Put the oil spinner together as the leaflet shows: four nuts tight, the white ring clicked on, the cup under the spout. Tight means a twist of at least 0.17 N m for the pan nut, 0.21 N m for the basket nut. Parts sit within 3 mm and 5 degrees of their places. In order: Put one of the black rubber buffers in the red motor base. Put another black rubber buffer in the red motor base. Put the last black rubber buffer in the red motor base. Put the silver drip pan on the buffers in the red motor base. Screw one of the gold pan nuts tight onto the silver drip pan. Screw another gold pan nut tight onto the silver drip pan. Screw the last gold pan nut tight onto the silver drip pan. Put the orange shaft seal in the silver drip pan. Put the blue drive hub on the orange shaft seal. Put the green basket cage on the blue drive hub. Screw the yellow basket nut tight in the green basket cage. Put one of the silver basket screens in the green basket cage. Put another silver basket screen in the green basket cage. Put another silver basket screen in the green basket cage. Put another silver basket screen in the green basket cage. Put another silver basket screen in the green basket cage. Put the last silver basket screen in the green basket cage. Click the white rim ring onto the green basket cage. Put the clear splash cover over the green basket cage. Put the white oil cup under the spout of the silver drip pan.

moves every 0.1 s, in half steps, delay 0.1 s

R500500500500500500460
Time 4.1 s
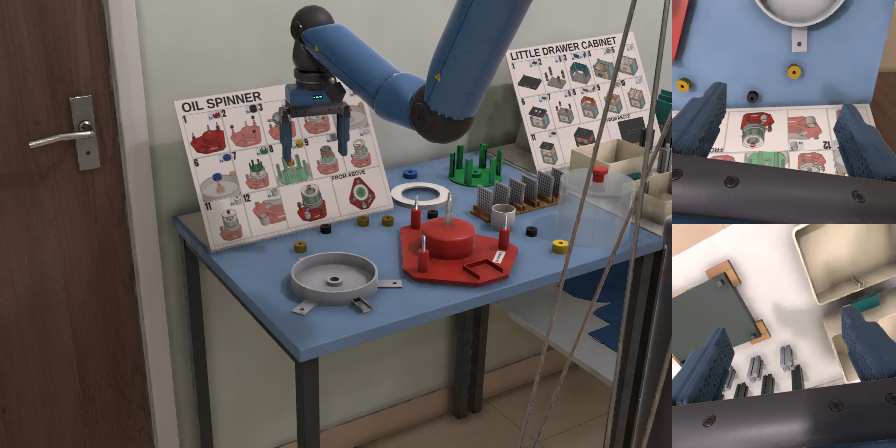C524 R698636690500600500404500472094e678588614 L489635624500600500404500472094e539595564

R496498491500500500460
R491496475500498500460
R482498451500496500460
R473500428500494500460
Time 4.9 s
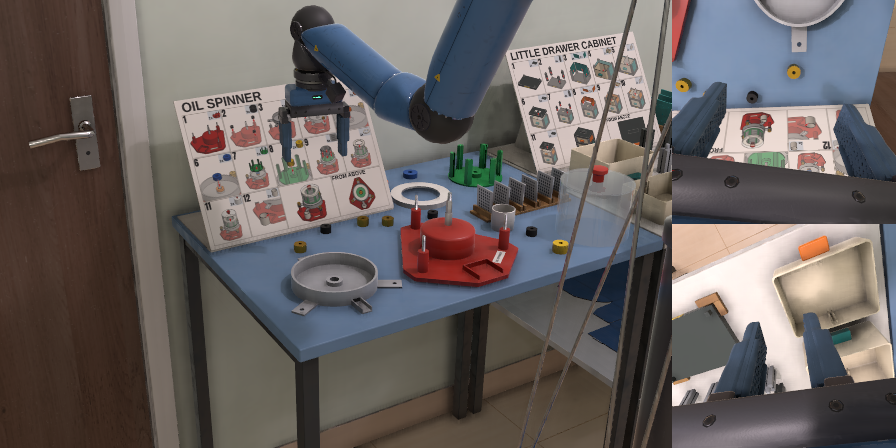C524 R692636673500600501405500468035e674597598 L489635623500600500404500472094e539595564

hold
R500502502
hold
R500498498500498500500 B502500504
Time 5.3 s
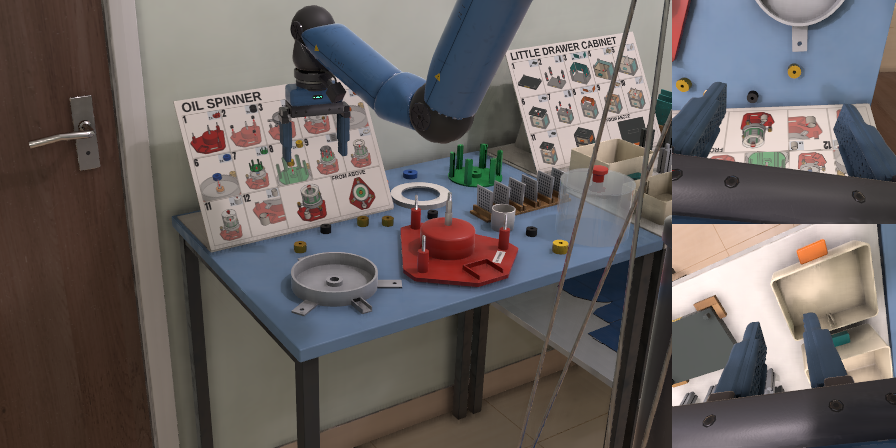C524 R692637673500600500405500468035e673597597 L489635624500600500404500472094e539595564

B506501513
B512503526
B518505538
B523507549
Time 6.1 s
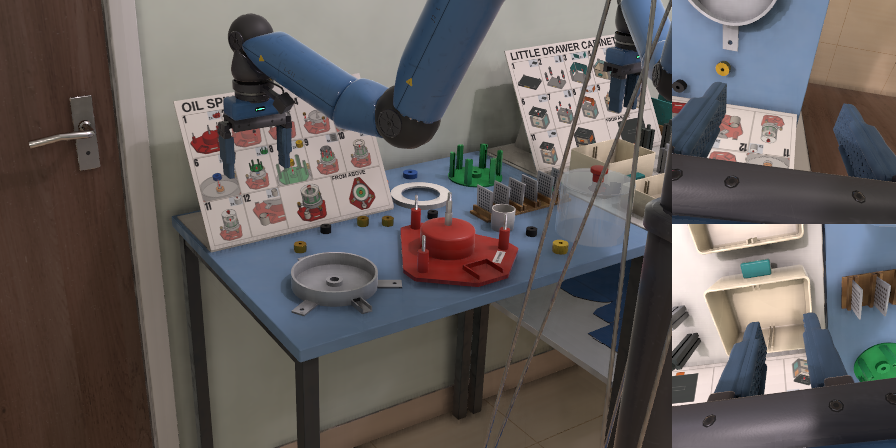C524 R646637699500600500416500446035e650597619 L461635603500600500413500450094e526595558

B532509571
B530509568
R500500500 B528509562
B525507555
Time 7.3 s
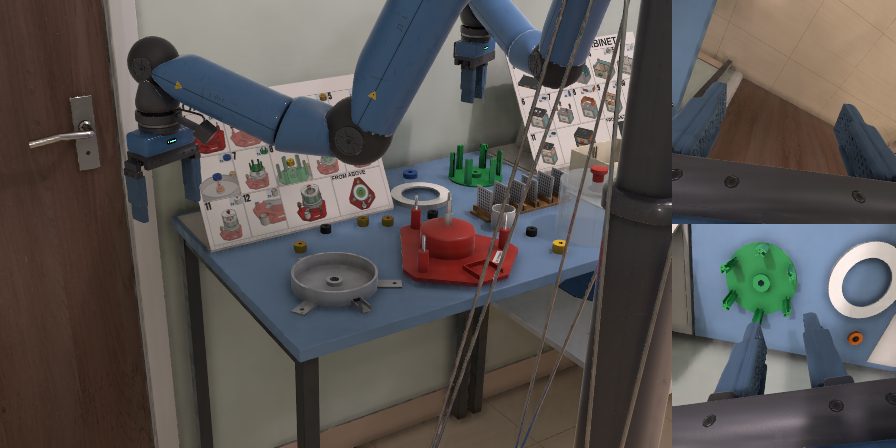C524 R575636716500600500439500421035e600597643 L433635564500600500435500424094e507595541

hold
hold
hold
hold
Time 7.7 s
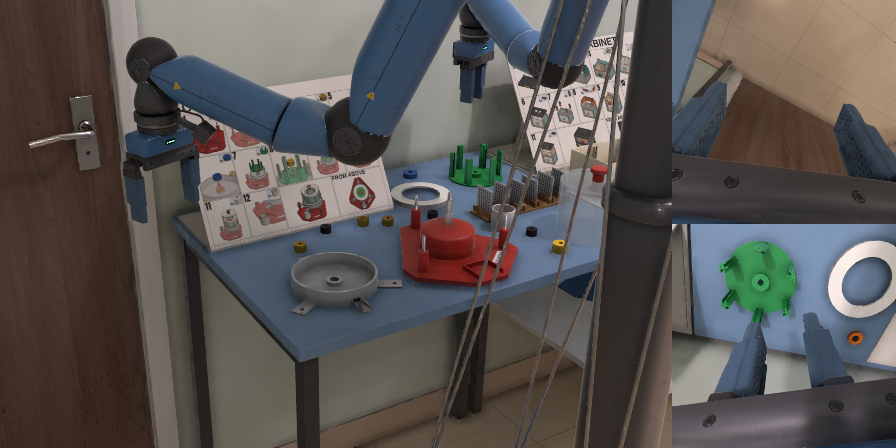C524 R574637716500600500439500421035e600597643 L432635564500600500435500424094e507595541

R506504489500498500500
R509512474498496498500
R516522448497494495500
R524532426495492493500
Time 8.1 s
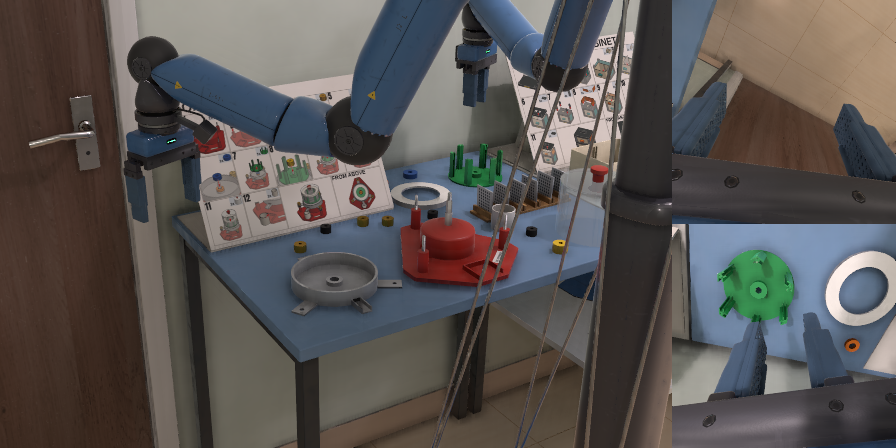C524 R576639710502600499441500419035e602599638 L432635564500600500435500424094e507595541

R530540406494490491500
R535544397494488489500
R536546393494486489500
R536548393492486489500
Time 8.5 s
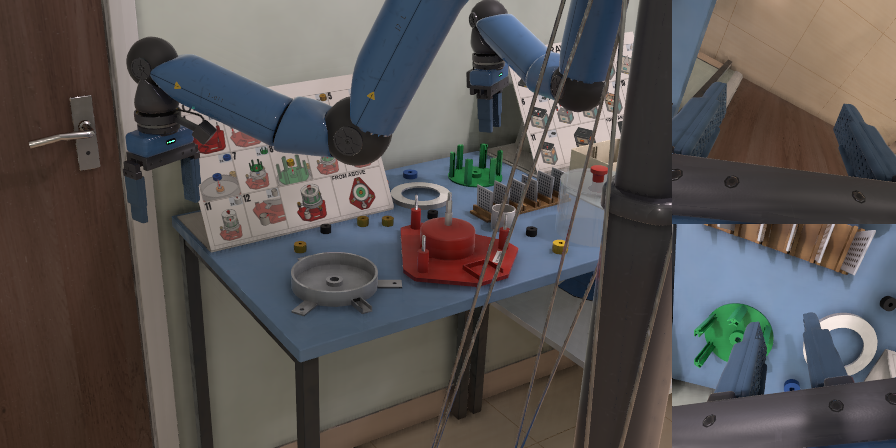C524 R583647691509600495448501415035e607602624 L432635564500600500435500424094e507595541

R536548395492486489500
R536546395494488489500
R534546393496488489500
R534546395496488489500
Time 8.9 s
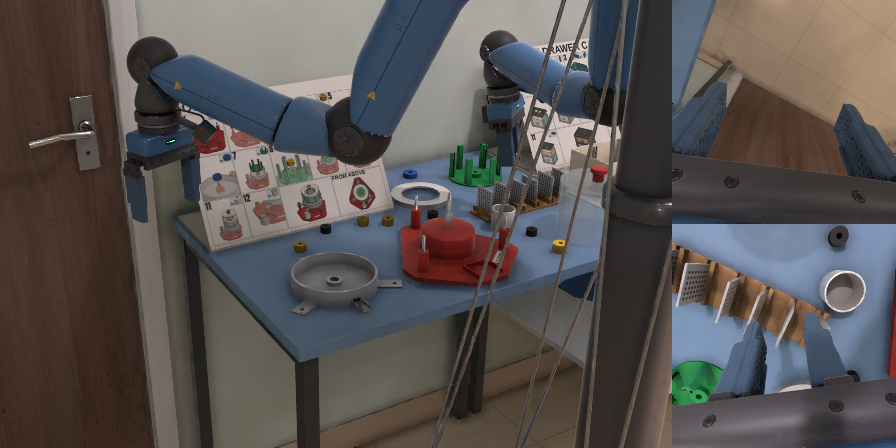C524 R590658668518598492457500410035e616603604 L432635564500600500435500424094e507595541

R532542406494488491500
R529534421495490493500
R521524443497494495500
R511516465499496496500
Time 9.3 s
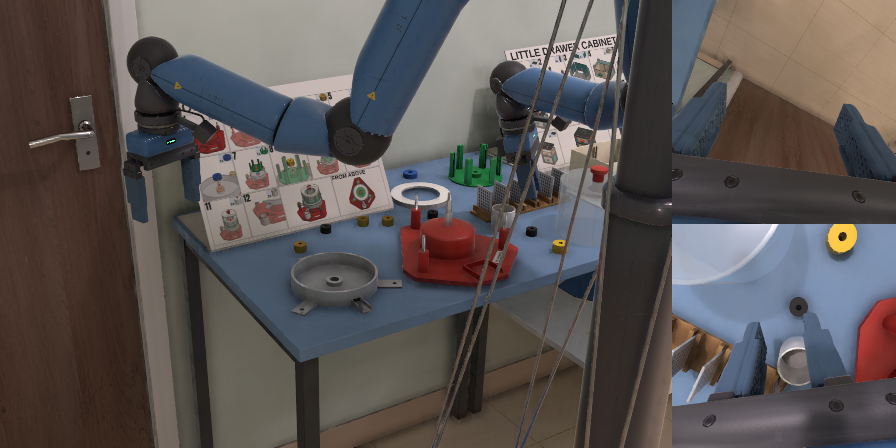C524 R597667647526596491465500407035e628598589 L433635564500600500435500424094e507595541

R503508485
hold
hold
R500500500 L500500500
R500510500e498510498 L500510500e500510500
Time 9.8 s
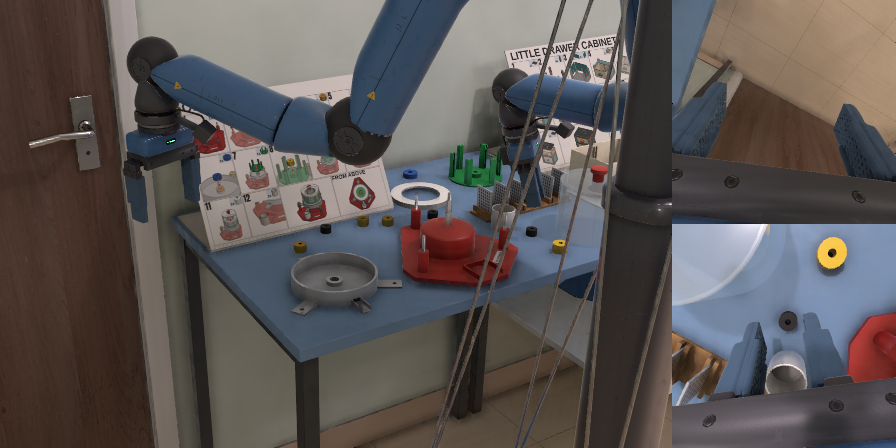C524 R598668646526596491465501406035e630598588 L432635564500600500435500424094e507595541

R500526500e500526498 L500526500e500526500
R500536500e500538498 L500538500e500538500
R500538500e500542498 L500538500e500542500
R500530500e500534498 L500530500e500534500
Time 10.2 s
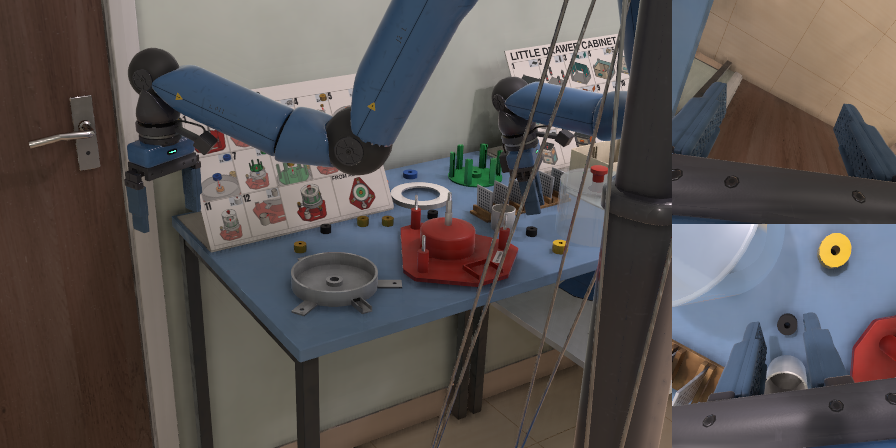C524 R598673645526596491465501406035e630603588 L432641564500600500435500424094e507600541

R500514500
hold
hold
hold
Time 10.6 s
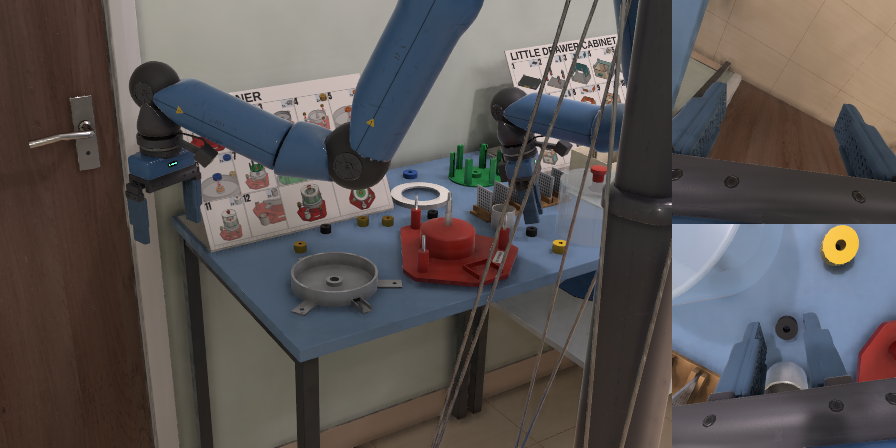C524 R598677646526596491465501406035e630607588 L432644564500600500435500424094e507605541

hold
R498514500
R496530501498500502500
R496534501
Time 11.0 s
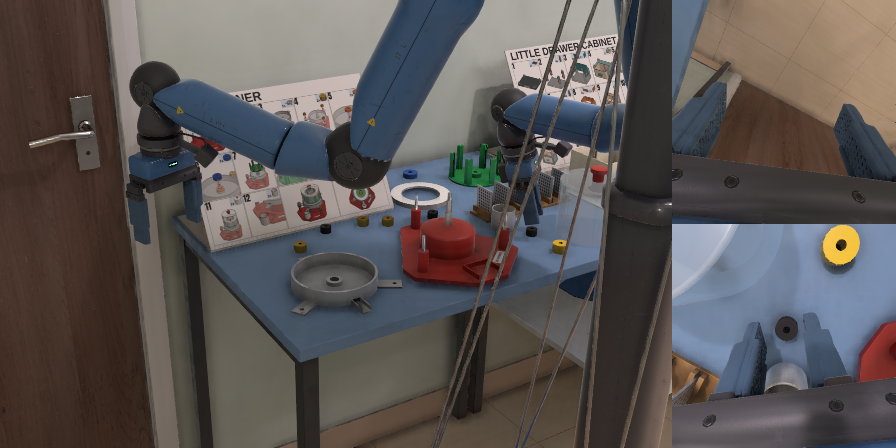C524 R598678645526596491465501406035e630607588 L432644564500600500435500424094e507605541

R498530500500500500500
R500518500
hold
R500500500
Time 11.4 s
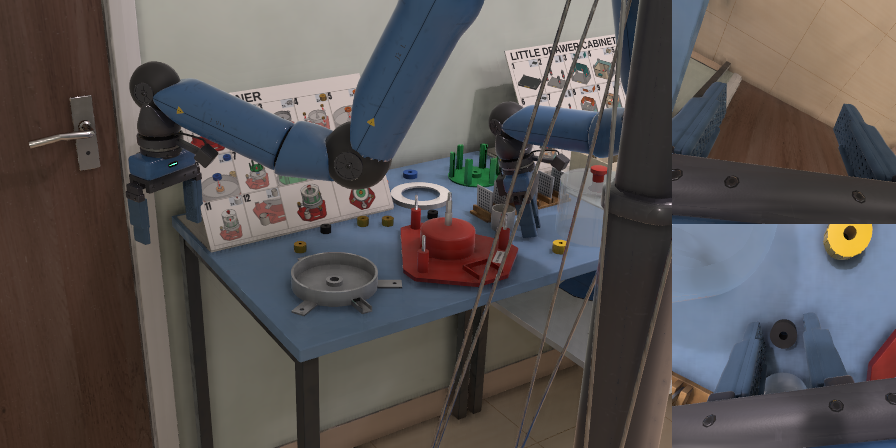C524 R597685646526596490465500406035e629607590 L432644564500600500435500424094e507605541

R500500500500500500466
hold
L500500500
hold
hold
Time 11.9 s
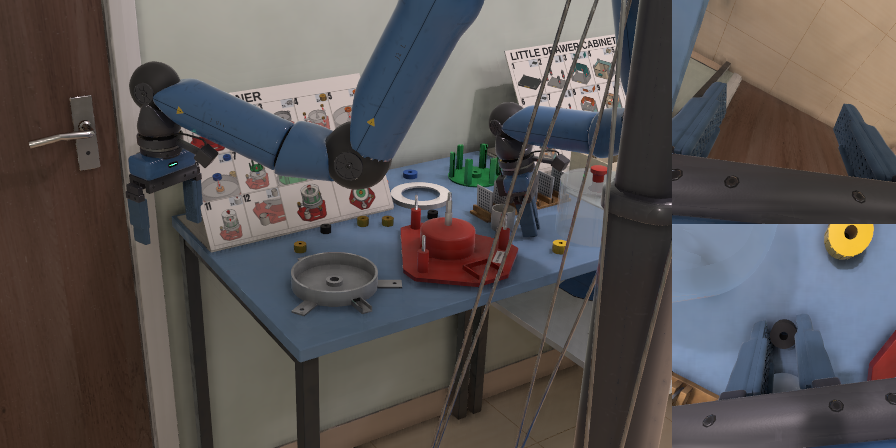C524 R597685646526596490465500406022e629607590 L432644564500600500435500424094e507605541

hold
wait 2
R498486500
R495468497500504502500
R480446484501512504500
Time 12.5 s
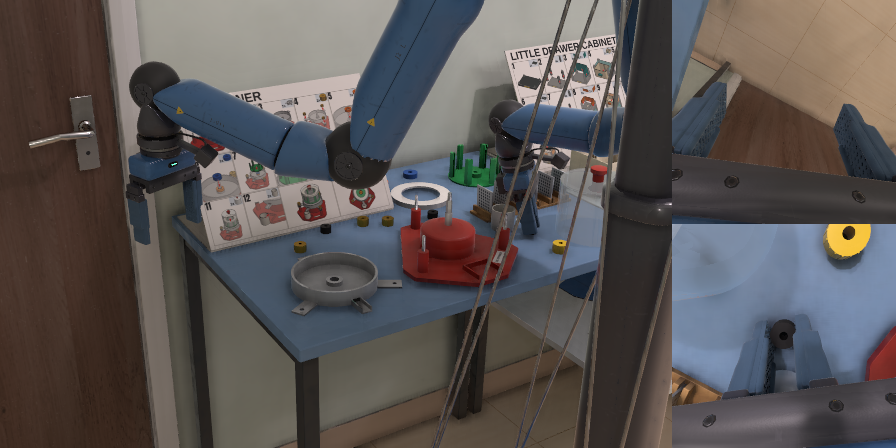C524 R597682646525596490465500406021e629607590 L432644564500600500435500424094e507605541

R464428471501522504500
R440422457501534504500
R422428446503542505500
R412442436501546506500
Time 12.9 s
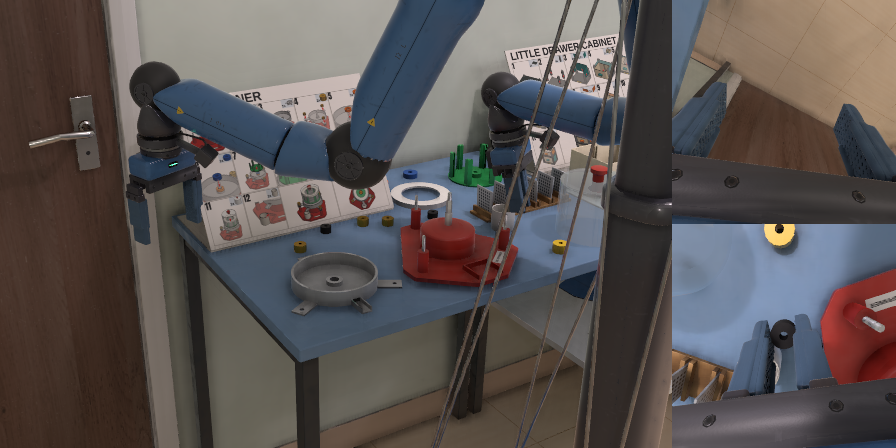C524 R587667638520597488447501415021e633607591 L432644564500600500435500424094e507605541

R406458427499548504500
R403474421496548501500
R400486418496548499500
R398496418494548499500
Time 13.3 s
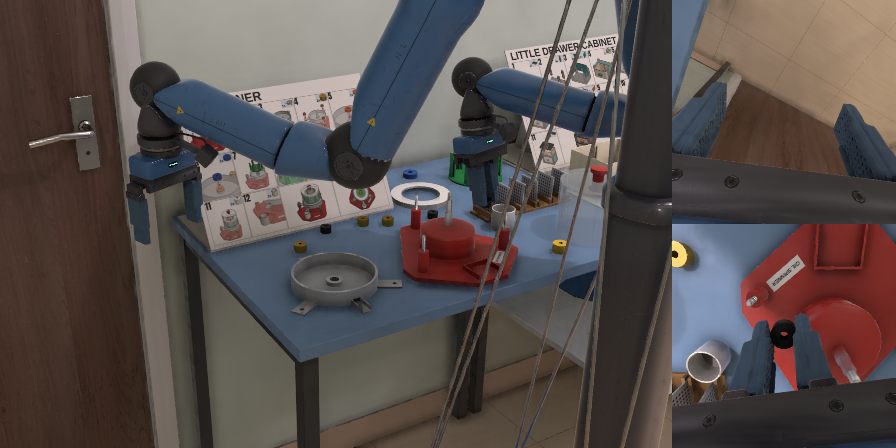C524 R566659622514598483421501439021e634609603 L432644564500600500435500424094e507605541

R399502420494546499500
R406504429492544500500
R417506439492538500500
R438506457494526499500
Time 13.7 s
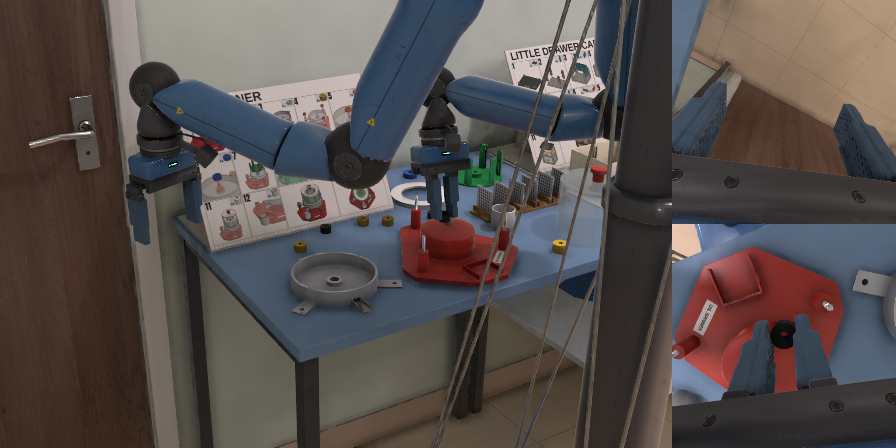C524 R544660605508596475404500471021e618612612 L432645564500600500435500424094e507605541

R462504475496516501500
R484502489
R495502497500504500500
R498500500500502500500
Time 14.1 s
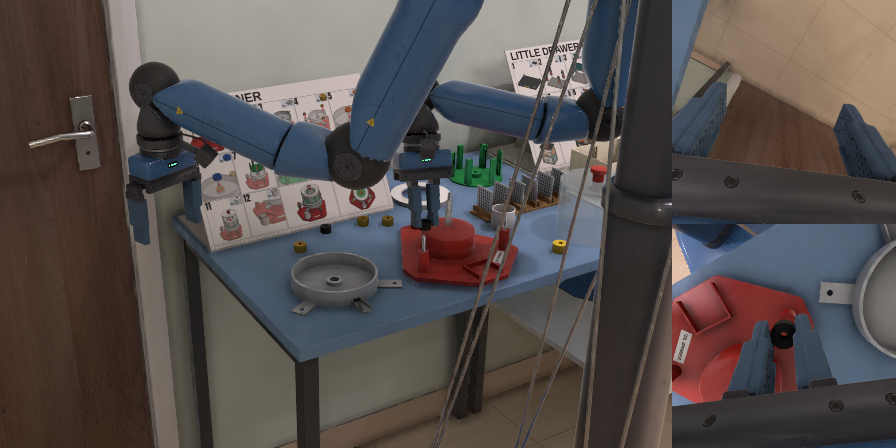C524 R539660601506596473402500478021e615612612 L432645564500600500435500424094e507605541

hold
hold
hold
R502508500
R504518499
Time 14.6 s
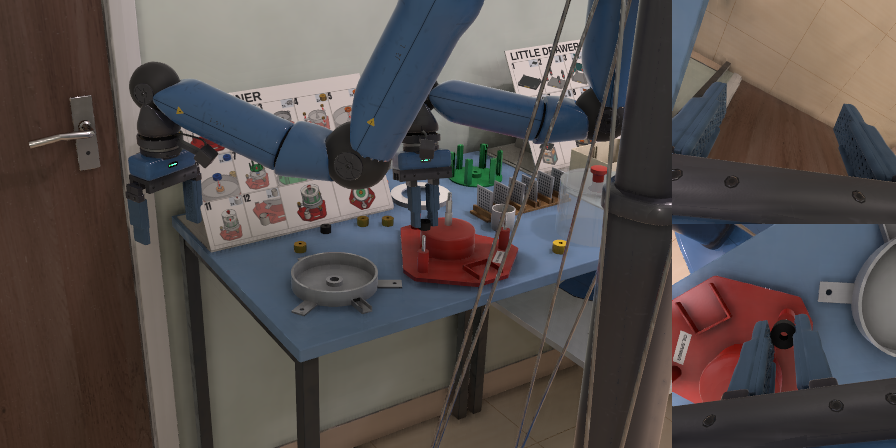C524 R538661602506596473402500478021e614612612 L432645564500600500435500424094e507605541

R504520499
R500520500
R500526500
R500536500
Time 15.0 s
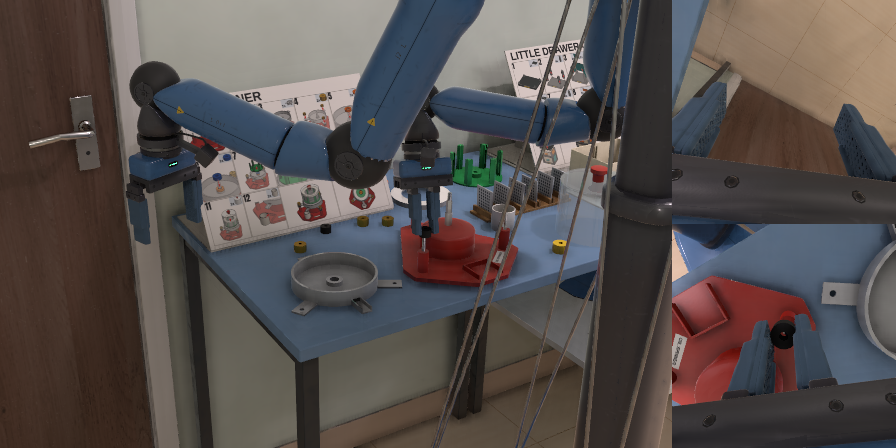C524 R539665601506596472402499478022e615612612 L433644564500600500435500424094e507604541

R500544500
R500540500
R504526499
R504522499
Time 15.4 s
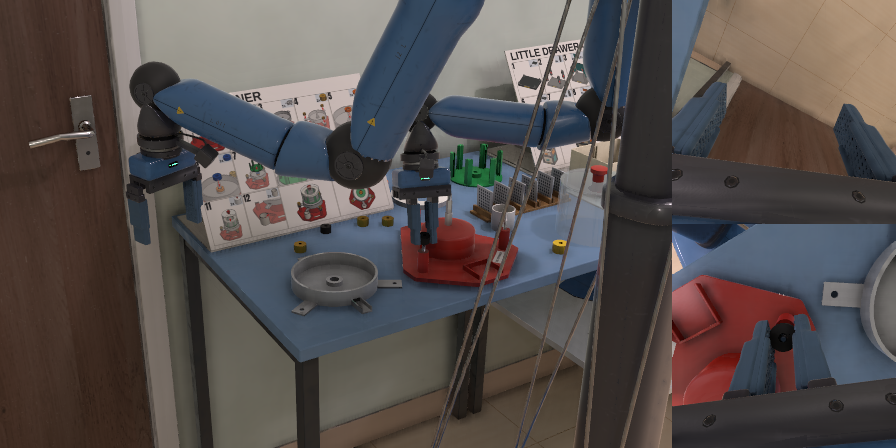C524 R538669601505596472402499478020e615612612 L433644564500600500435500424094e507604541

hold
hold
R504502499
R504488499
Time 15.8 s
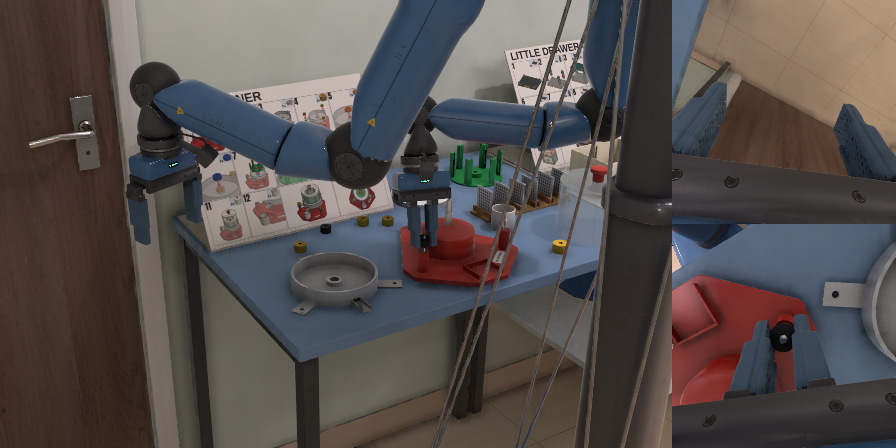C524 R538670601505596472402499478020e615612612 L432645564500600500435500424094e507605541

R502468500
R502450500
R499448496
R495454493
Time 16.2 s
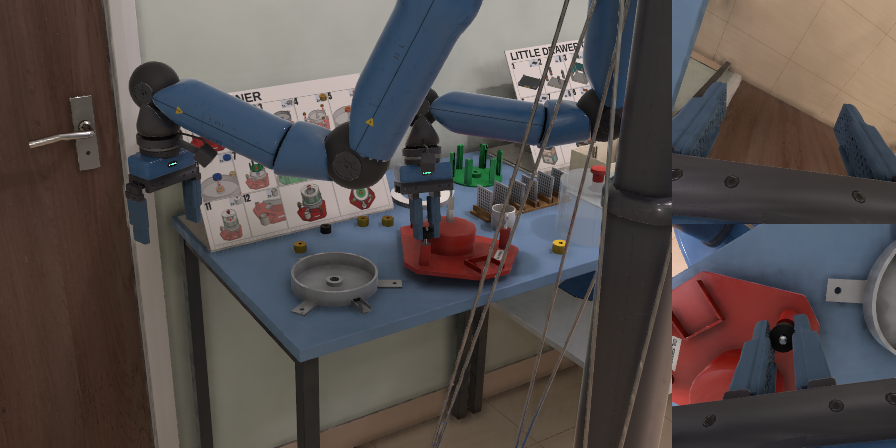C524 R540666602506596473402501478020e616612612 L432644564500600500435500424094e507605541

R492468491
R491478494
hold
hold
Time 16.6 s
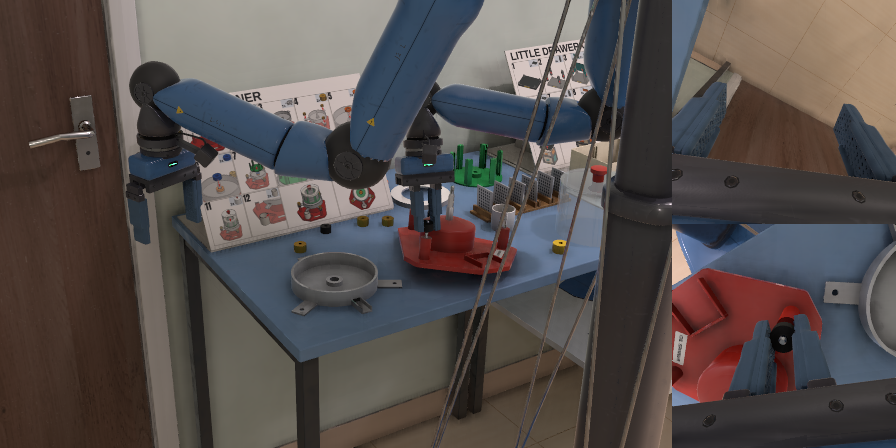C524 R539662601506596473402500478020e616612612 L432644564500600500435500424094e507605541

hold
R495492497
R493500495502500500500
R493506497
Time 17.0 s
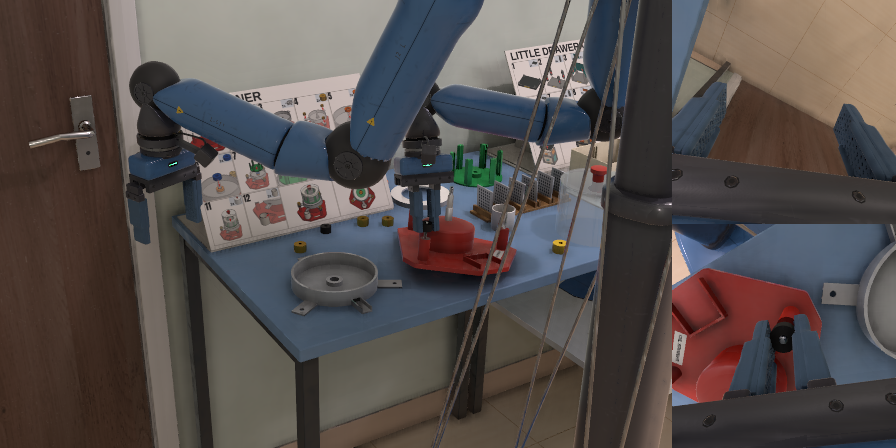C524 R539663601506596473402500478020e615612612 L432644564500600500435500424094e507605541

R498514502
R502526502
R502532502
R502534502
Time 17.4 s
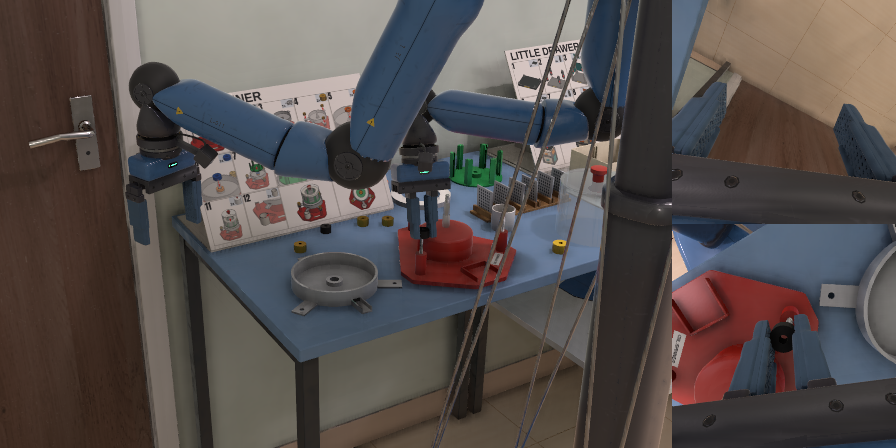C524 R538666601506596473402500478020e614612612 L432644564500600500435500424094e507604541

R502544502
R504536499
hold
hold
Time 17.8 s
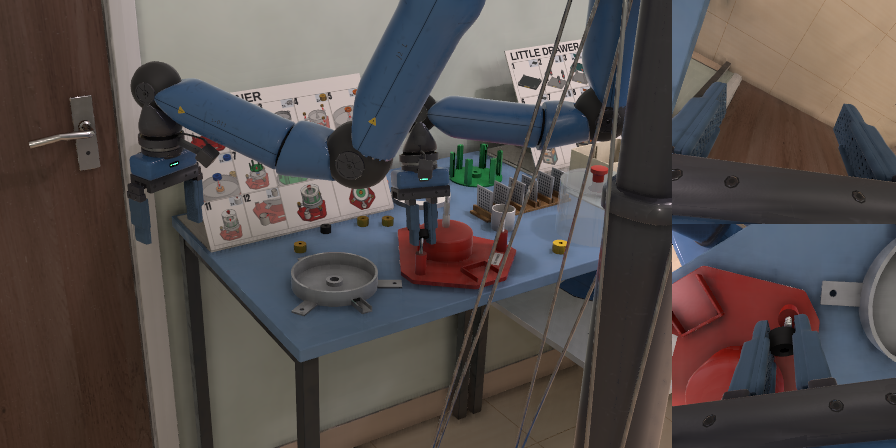C524 R538669602505596473402499478020e614612612 L433645564500600500435500424094e507605541

hold
R505504495
R505492495
R505472493
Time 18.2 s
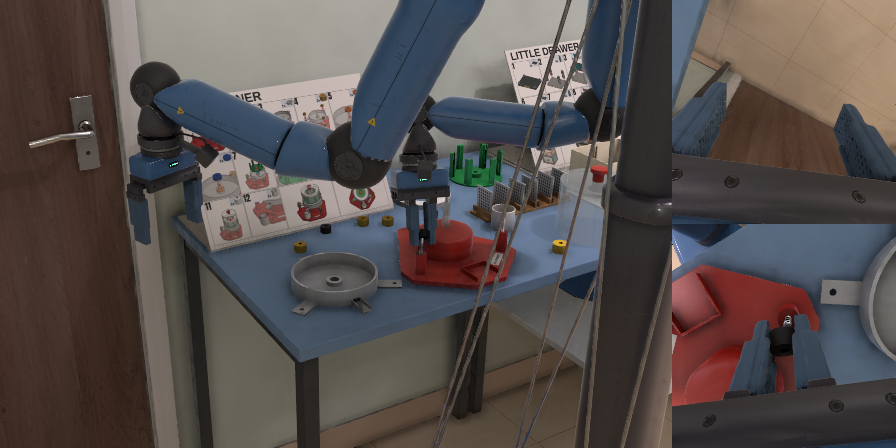C524 R538669602506596473402500479020e614612612 L432645564500600500435500424094e507605541

R501458496
R502460500
R502470502
hold
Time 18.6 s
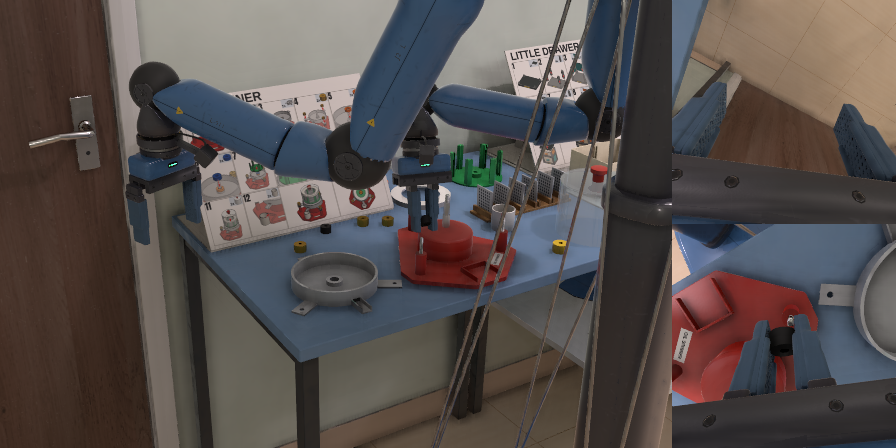C524 R538661601506596474402500478020e614612612 L432644564500600500435500424094e507605541

R500496500
hold
hold
R497496515507506503500
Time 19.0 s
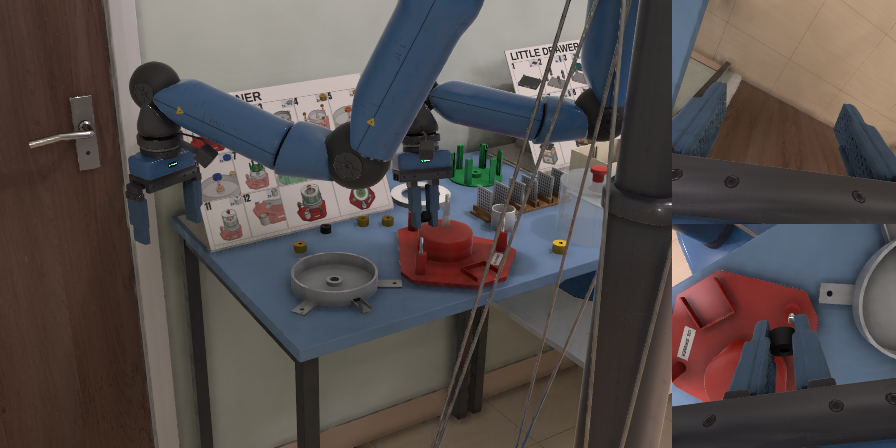C524 R538660601506596473402500478020e614612612 L432645564500600500435500424094e507605541

R495492538517514503500
R492490573533526504500
R490488604549538502500
R494492626561546500500
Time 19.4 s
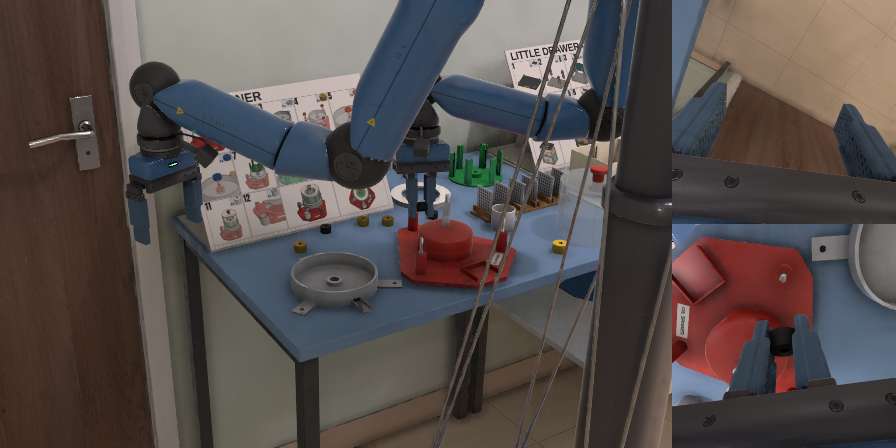C524 R537659613502600491400501493020e615612612 L432644564500600500435500424094e507605541

R499496637566550495500
R505504627563546489500
R509510608555540487500
R507516576537526491500
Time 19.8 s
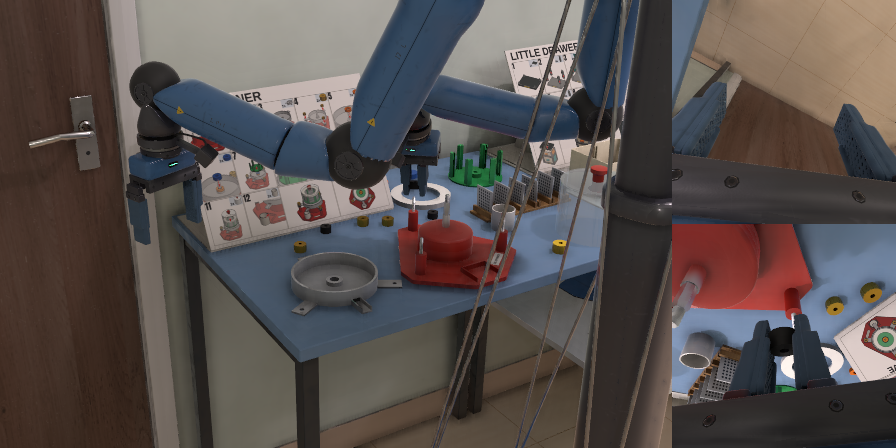C524 R537659640511593534404501529020e611612613 L432644564500600500435500424094e507605541

R505522544521516494500
R505526517511508496500
R503526504
R500516500
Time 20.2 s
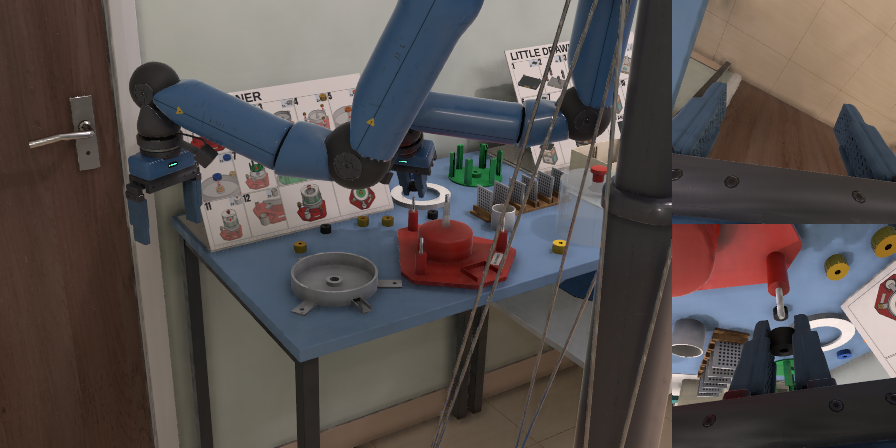C524 R538665649520587546408501539020e606612613 L432644564500600500435500424094e507605541

hold
hold
R500506498
R500514498
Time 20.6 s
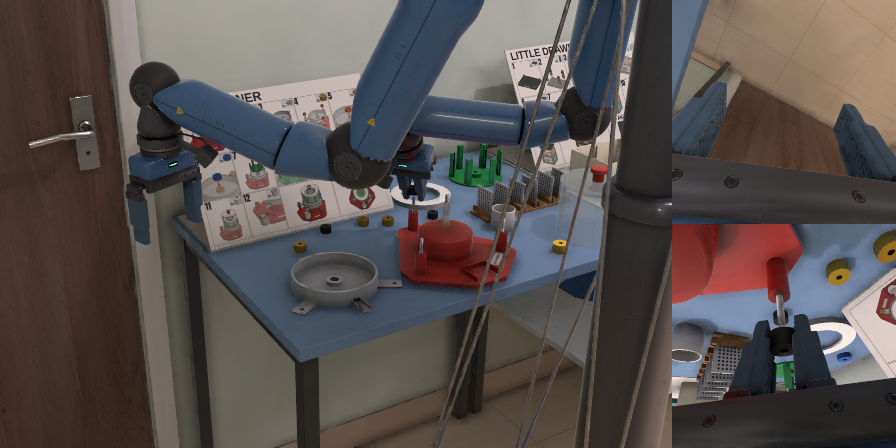C524 R538665649520587545408500539020e606612613 L432644564500600500435500424094e507605541

R500516500
R500516500
R500518500
R500516500
